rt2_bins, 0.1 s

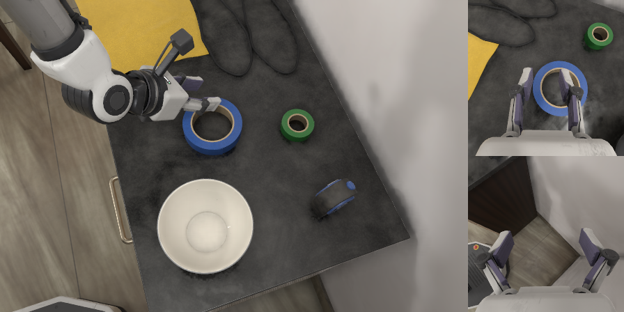R 615 -317 202, 51 54 -67, 75 -66 4, 96. L 583 421 81, 68 24 -69, 34 -94 0, 40. Camera 500 64 644, 16 37 -92, 95 -32 3

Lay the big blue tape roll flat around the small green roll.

0 128 128 128 128 128 128 0 124 130 126 128 128 128 148
